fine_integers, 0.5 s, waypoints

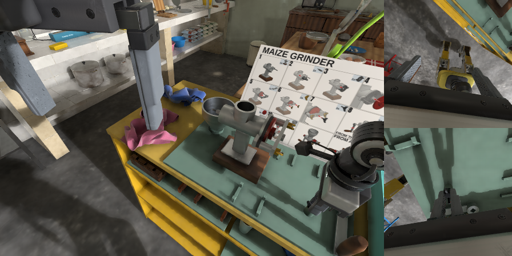R 362 -236 51, -1 1 -100, 91 -42 -2, 12. L 245 134 369, 0 0 -100, 0 -100 0, 110. Base. Camera 122 15 471, 73 13 -67, 18 -98 0
36223,-23631,5058,-26325,-16852,79,1156,24549,13409,36873,31411,-1,-1,11000,0,0,0

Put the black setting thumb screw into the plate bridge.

36377,-23440,8225,-26206,-16457,-569,5,24543,13413,36874,31411,-2,0,11000,-3,5,2
